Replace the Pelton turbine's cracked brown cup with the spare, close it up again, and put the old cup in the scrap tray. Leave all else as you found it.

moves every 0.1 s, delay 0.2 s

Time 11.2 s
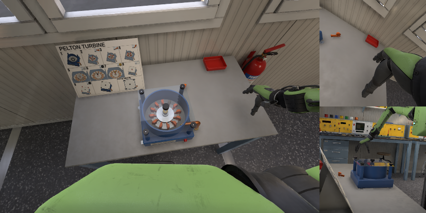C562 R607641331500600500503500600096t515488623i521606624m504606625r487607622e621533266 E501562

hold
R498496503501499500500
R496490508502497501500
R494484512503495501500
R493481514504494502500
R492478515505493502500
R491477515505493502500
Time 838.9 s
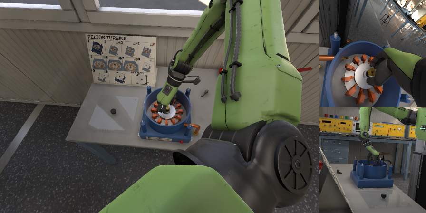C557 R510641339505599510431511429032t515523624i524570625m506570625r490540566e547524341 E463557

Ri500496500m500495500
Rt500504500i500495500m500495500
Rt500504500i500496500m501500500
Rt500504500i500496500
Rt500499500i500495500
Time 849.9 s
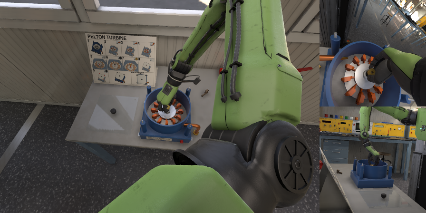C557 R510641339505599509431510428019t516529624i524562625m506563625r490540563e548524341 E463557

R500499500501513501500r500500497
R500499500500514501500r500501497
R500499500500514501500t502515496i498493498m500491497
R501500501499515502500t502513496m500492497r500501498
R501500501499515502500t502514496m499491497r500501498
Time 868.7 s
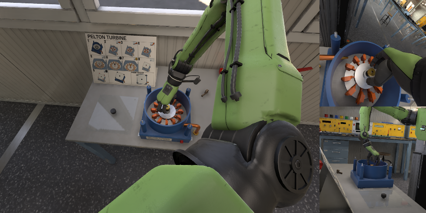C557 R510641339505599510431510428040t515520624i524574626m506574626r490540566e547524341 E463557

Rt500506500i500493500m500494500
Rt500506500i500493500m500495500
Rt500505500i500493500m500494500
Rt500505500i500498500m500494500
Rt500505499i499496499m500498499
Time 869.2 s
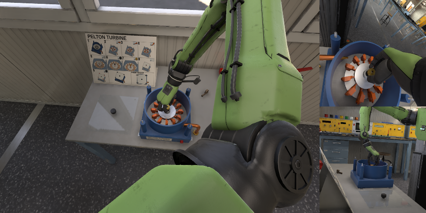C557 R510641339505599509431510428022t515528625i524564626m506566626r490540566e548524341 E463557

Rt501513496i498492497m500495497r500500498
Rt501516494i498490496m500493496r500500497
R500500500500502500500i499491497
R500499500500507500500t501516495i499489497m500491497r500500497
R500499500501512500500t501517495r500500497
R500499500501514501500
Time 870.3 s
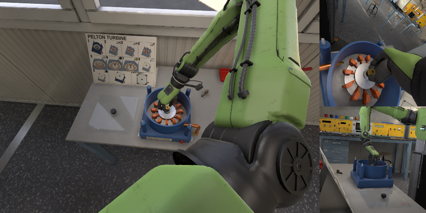C557 R510641339505600508412508452017t513531624i524562626m505564626r490541558e559526339 E463557

R499500500499516502500
R500499500498517502500
R500499500497517503500
R500500501497517503500t504515496i498490497m500492497r500501499
R500501500497517502500t504517495i498488496m500491496
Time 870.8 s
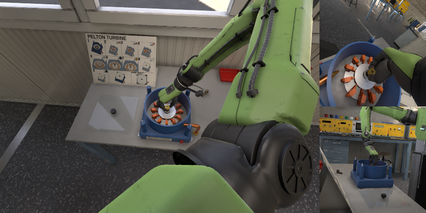C557 R510641339503600503402503481017t514531624i524562626m506564625r490542556e569530335 E463557

R499501500497517502500t504515496i498489496m500492497
R499501500497518502500
R499502500499518501500
R500502500502518500500t504518494
R500501500503518499500t503521493i498489496m500491496
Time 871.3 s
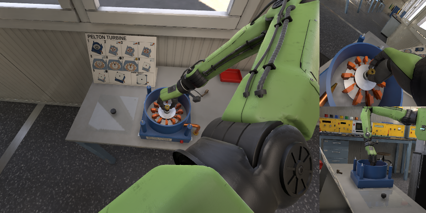C557 R509641339500600498401500513017t515530624i524561626m506563625r490543555e577535332 E463557

R500500500502518499500t503523492i497488496m500491496
R500499500501517499500
R501499501499517500500
R501499501497517501500t503519494i498489496m500492497
R501499501496517501500t503515496i498490497m500493498
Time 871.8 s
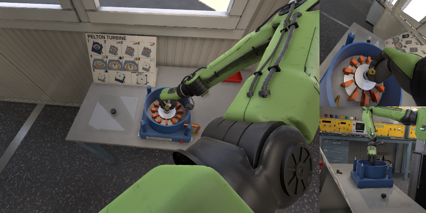C557 R509641340501600500410501544017t515531624i524561626m506563625r490543555e581537329 E463557

R501499501496517499500t503517495i498489496m500492497
R500499501496517497500t503519494i497487496m500490496
R499499501497517496500t502521493i497485495m500489495
R498499501498516496500t501520493
R499499501500515496500
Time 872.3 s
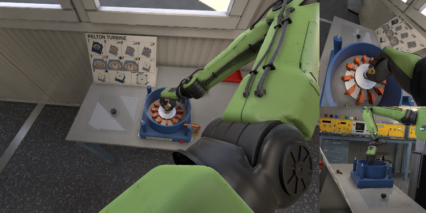C557 R509641340502600493428507569017t517531624i524563626m506563625r490543555e573533333 E463557

R499500500502515496500
R499500500503515497500
R499500500504514499500
R500501500504513500500
R500502499504513501500
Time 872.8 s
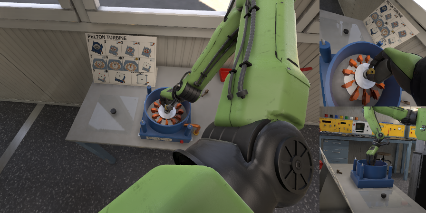C557 R509641340505600494450507586017t517531625i524562626m506563625r490543555e555528340 E463557

R500502499503510501500
hold
Rt501519494i498488496m500493497
R501501500500500500500t501515496i498490497m500494498
Rt501517495i498490496
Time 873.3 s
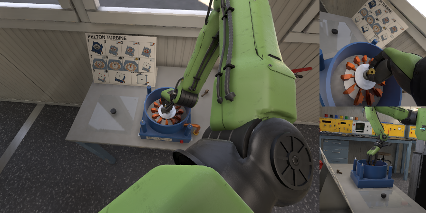C557 R509641340502600498462503593017t515530624i524561626m506563625r490543555e545528343 E463557

R500501500t500509498i499495498m500497499
Rt500501500i499500500m500499500
Rt500499500i500502500m500501500
Rt500498500i500503500m500503500
Rt500497500i500503500m500504500
Rt500493500i500510500m500508500r500499503
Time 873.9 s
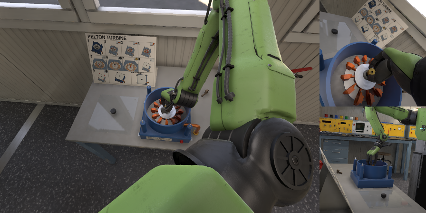C557 R509641340502600498462503593020t515529625i524563626m506564625r490543555e545528343 E463557

Rt500491500i499511500m500509500r500498506
Rt500494500i499508500m500506500r500498508
Rr500498506
Ri500500499r500499504
Rr500500503
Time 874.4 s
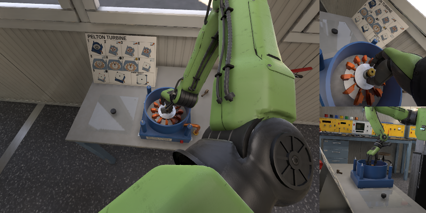C557 R509642340503600498462503593040t515520625i524575626m506574625r490541562e545528343 E463557

hold
R500499500499497499500
R500499500498492498500
R500499501497489498500
R500498501496487499500
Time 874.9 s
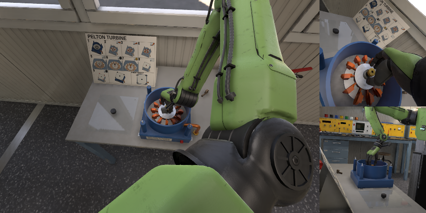C557 R509641340504600497457505590040t515519625i524574625m506574625r490540566e548528342 E463557

R500498500496486501500
R501499500497486502500
R501500500498485503500
R501500500499485504500
R501500500501484504500
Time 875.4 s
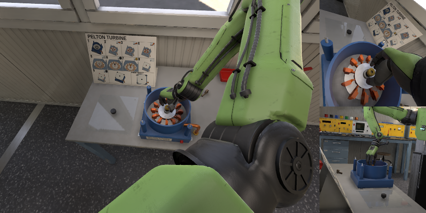C557 R509641340504600492436509576040t515519625i524574625m506574625r490540566e565530337 E463557

R501500499503484504500
R500500499504484503500
R499500499504483502500
R499501499504483501500
R499501499504483500500
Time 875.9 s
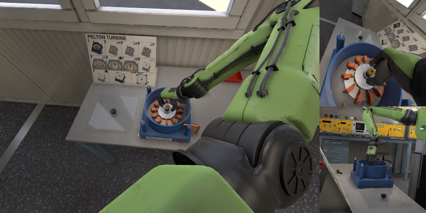C557 R509641340500600497416502554040t515519625i524574625m506574625r490540566e580537330 E463557

R499501500503482499500
R499502500501482500500
R499501500498483500500
R500500501497483501500
R501499501498482501500
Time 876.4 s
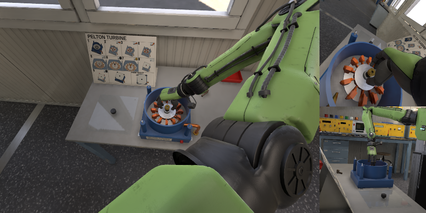C557 R509642339500600501403500525040t515519625i524574625m506574625r490540566e579536330 E463557

R501499500500482500500
R500498499501483499500
R499499499502483498500
R499499499503482497500
R500499500503483497500
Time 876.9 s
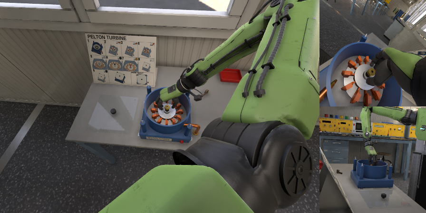C557 R509641339501600501400501492040t515519625i524574625m506574625r490540566e573532334 E463557

R500499500503483498500
R500499499503483498500
R500500499502484497500
R499500499501485497500
R499500500501485498500
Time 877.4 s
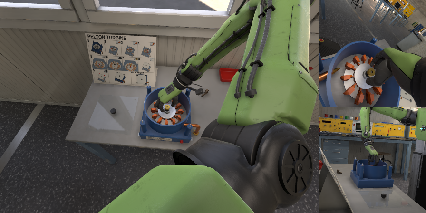C557 R510641339504600507408507462040t515519625i524574625m506574625r490540566e562527338 E463557

R500500500501485498500
R500499500501485498500
R500500500500486499500
R500500499499486499500
R500500499499487499500
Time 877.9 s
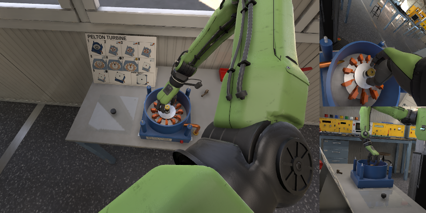C557 R510641340505599510422510439040t515519625i524574625m506574625r490540566e552525340 E463557

R499500500500490499500
hold
hold
hold
Rt500507500i500496501m500495500
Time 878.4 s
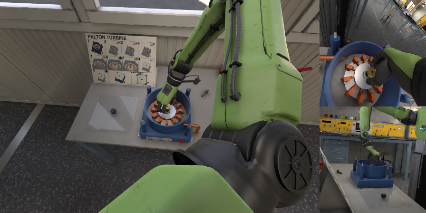C557 R510641339505599510431511428040t515519625i524574625m506574625r490540566e547524341 E463557

hold
R500500500t500507500i500495500m501495500
Rt500506500i500493500m501495500
Rt500506500i500493500m500495500
Rt500506500i500494500m500495500
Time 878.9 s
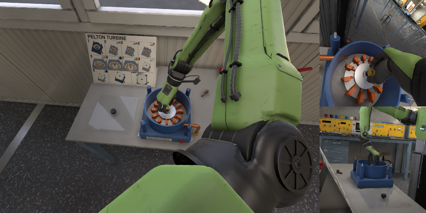C557 R510641339505599510431510428026t515527625i524568626m507568625r490540566e547524341 E463557

Rt500500499i500493499m500494499
Rt500504499i500497499m500499499
Rt501512496i499495498m500496498r500500499
Rt502521494i498493498m499493497r500500497
Rt502522493i498491497m499491497
Rt501517495i499492498m499492497r500500497
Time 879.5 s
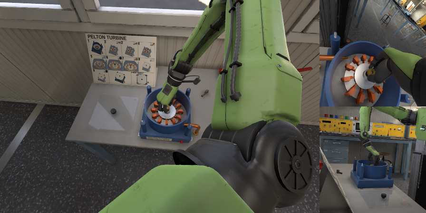C557 R510641339505599510431510428019t515530624i524563625m506565625r490541565e547524341 E463557

R499499500500503500500r500500497
R499499500500507500500
R500499500501511501500r500500497
R500499500501513501500
R499499500500514501500t502517495r500501497
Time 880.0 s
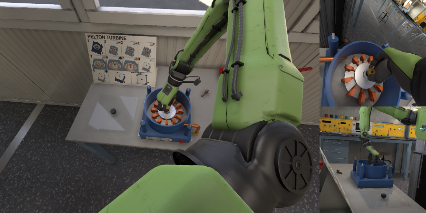C557 R510641339505599509425510435018t514531624i524563626m506564625r490541560e551524341 E463557

R499499500500515502500
R499499500500515502500t503518495i498491497r500501498
R500499500499516502500t503519494m500492497r500501498
R500500500498516502500i498490497
R499500500498516502500t504519494m500491497r500501499
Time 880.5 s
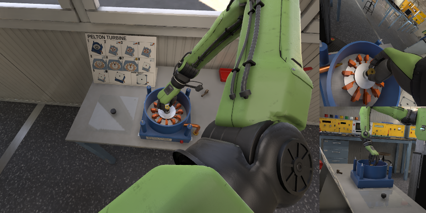C557 R510641339505600507410507458017t514531625i524563626m506564625r490542557e560527338 E463557

R499500501498516502500t504520493m500491496
R500500501498517503500i497489496
R500500501497517503500m500491496
R500501501497517503500t504522492i497488496m500490496
R499501501497518502500
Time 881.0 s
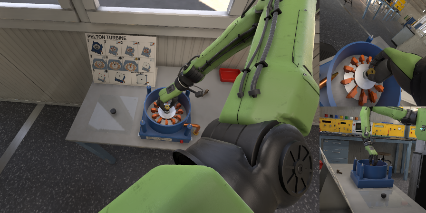C557 R510641340502600502401502487017t515532624i524563626m506564625r490543556e571531334 E463557

R499502501498518501500
R500502500499518501500t503522492
R499502500501518500500
R500502500503518499500
R500501500503518499500
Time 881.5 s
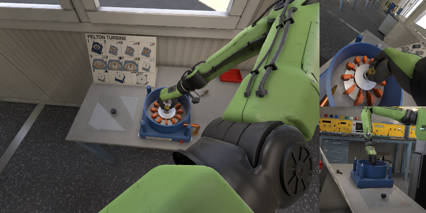C557 R509642340499600499401500516017t515531624i524562626m506563625r490543556e577535332 E463557

R500500500501518500500
R500499501498517500500
R500499502496517500500
R500499502496517500500
R500499502496517499500
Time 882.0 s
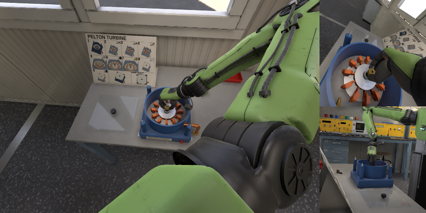C557 R509641340500600498413501549017t515531624i524562626m506563625r490543556e580537330 E463557

R500499502496517498500t501523493m500492497
R499499502497517496500
R499499501499516495500
R499499501501515495500
R499500501502515497500
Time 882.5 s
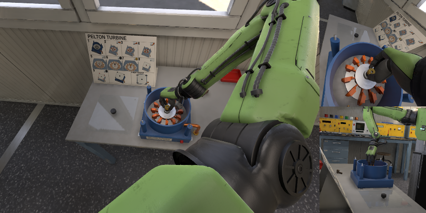C557 R509641340503600492432508573017t515531625i524563626m506563625r490543556e569531335 E463557

R499500500503515498500
R500501500504514499500
R500501500504514500500
R500502500504513501500
R500502500503510501500
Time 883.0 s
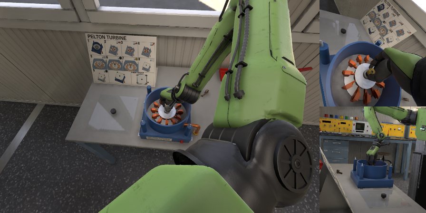C557 R509641340504600495454506589017t515531625i524563626m506563625r490543556e551528341 E463557

hold
hold
hold
Rt501512497i499494498m500495498
Rt500499500i500499500m500499500
Rt500499500i500502500m500501500
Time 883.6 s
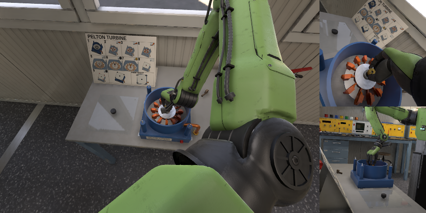C557 R509641340502600498462503593018t514531625i524562626m505564625r490543556e545528343 E463557

Rt500498500i500503500m500503500
Rt500497500i500504500m500504500
Rt500492499i500508500m500508500r500499502
Rt501490499i500509500m500509500r500499505
Rt501493499m501506500r500499505
Rt501497500r500499506
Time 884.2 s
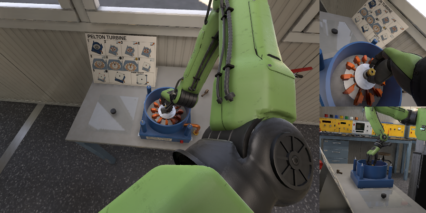C557 R509641340503600498462503593031t514524625i524569626m505570625r490542557e545528343 E463557

Rr500499505
R500500500499497499500t500501500r500499504
R500499500498493498500
R500498501497489499500r500500501
R500498501496487499500r500500501
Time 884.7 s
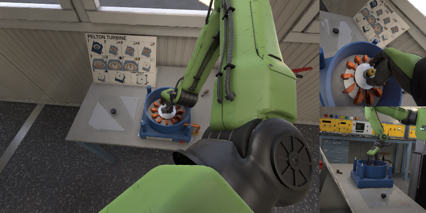C557 R509641340504600497458505591040t515519624i524574626m506574625r490540565e547528342 E463557

R501499501496486500500
R501499501497485501500
R500499500498485503500
R501499500499485504500
R501500500500485505500
